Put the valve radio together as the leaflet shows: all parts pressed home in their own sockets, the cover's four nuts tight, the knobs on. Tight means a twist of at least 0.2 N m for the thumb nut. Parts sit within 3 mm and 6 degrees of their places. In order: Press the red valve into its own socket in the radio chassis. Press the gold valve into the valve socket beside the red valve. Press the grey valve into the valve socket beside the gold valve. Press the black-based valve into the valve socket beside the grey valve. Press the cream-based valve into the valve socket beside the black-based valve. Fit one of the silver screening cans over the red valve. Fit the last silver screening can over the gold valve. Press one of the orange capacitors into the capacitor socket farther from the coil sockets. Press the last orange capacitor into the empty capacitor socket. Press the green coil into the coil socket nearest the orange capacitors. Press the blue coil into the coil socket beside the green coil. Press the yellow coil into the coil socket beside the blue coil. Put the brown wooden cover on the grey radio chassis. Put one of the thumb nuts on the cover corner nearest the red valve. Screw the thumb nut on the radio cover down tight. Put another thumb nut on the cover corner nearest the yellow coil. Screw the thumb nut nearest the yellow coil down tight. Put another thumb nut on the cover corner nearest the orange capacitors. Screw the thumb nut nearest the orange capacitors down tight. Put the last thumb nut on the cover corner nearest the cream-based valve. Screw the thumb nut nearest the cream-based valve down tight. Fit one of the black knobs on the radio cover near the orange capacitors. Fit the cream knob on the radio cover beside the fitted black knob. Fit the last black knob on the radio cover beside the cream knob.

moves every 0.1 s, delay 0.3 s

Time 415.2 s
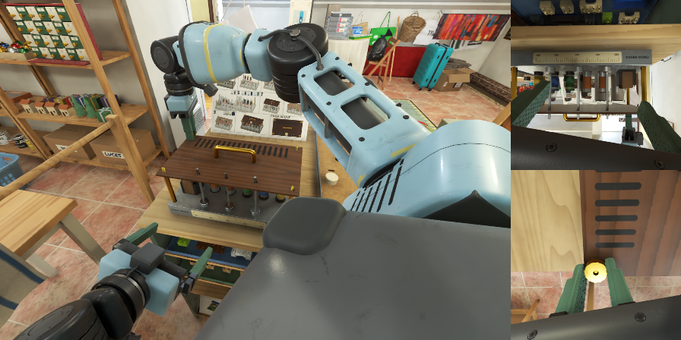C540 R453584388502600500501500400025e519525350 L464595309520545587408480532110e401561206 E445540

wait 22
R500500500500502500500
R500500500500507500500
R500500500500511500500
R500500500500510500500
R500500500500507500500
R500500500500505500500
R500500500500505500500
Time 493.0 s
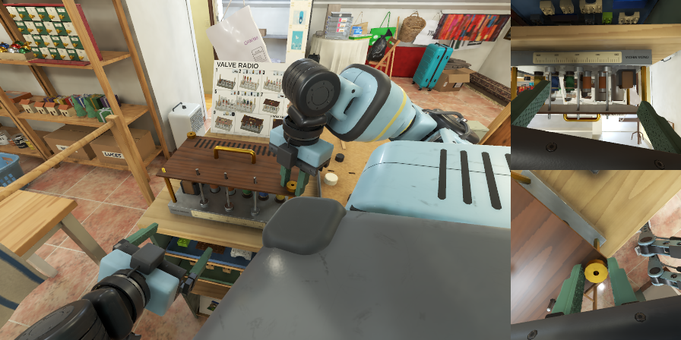C540 R525582332499600501569501427030e596556342 L469593308521545587408480533110e405559204 E445540

R500500500500500500497
R500500500500500500497
hold
R500500500500500500497
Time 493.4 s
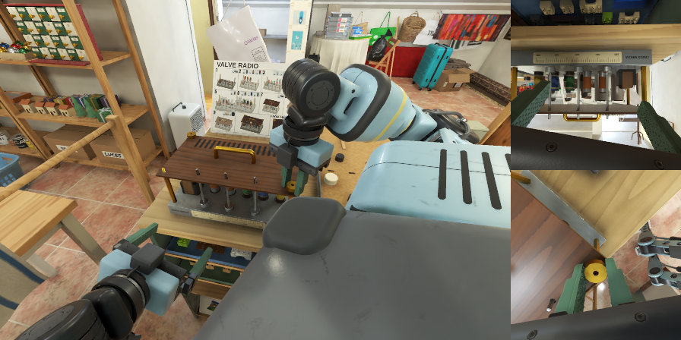C540 R525582332499600500569501427025e596556342 L469593308521545587408480533110e405559204 E445540

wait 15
R500500500500509500500
R500500500500525500500
R500500500500536500500
R500500500500540500500
R500500500500540500500
R500500500500540500500
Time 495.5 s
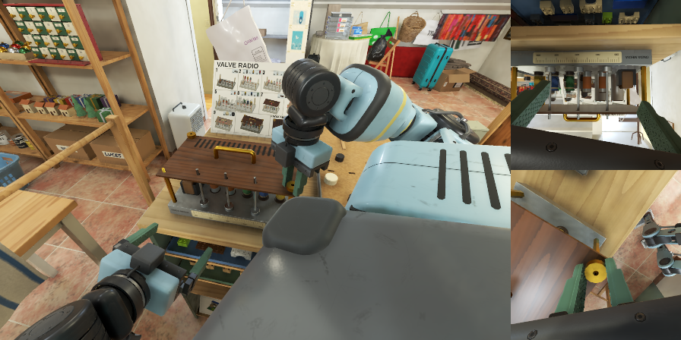C540 R525582332499600501549501413025e596556342 L469593308521545587408480533110e405559204 E445540

R500500500500540500500
R500500500500541500500
R500500500500541500500
R500500500500540500500
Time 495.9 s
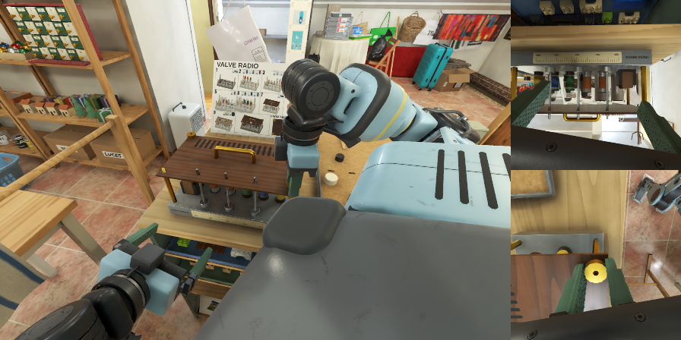C540 R525582332499600501492501400025e596556342 L469593308521545587408480533110e405559204 E445540

R500500500500540500500
R500500500500540501500
R499500500500540501500
R499500500499540500500
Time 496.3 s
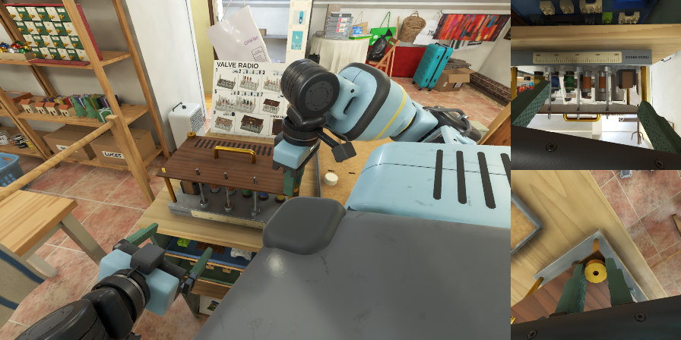C540 R525582332500600501437501422025e596555342 L469593308521545587408480533110e405559204 E445540

R500500500499541500500
R500500500500541500500
R500500500500540500500
R499500500500540500500
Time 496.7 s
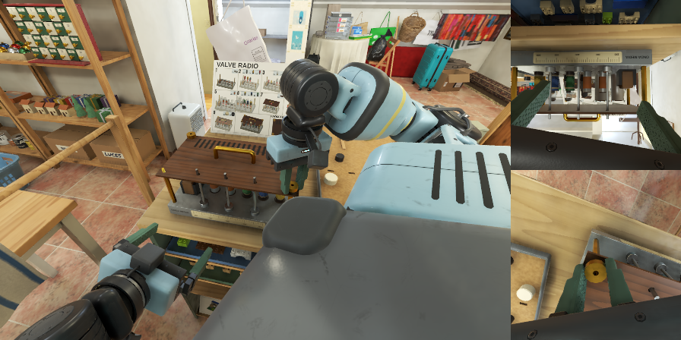C540 R525582332501600500404501471025e596554342 L469593308521545587408480533110e405559204 E445540

R499500500500540500500
R500500500500540501500
R500500500500540501500
R500500500500532500500
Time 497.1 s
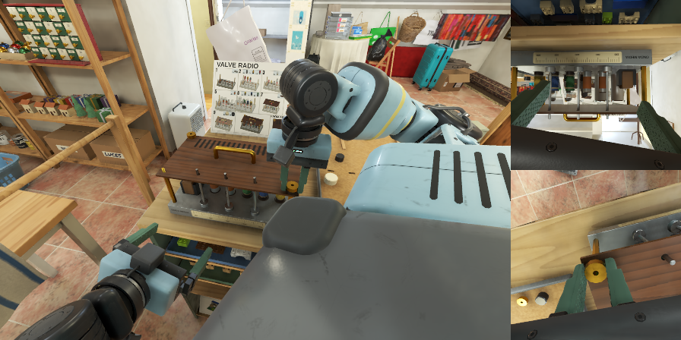C540 R525582332501600500405501530025e596554342 L469593308521545587408480533110e405559204 E445540

R500500500500516500500
hold
hold
R500500500500500500514
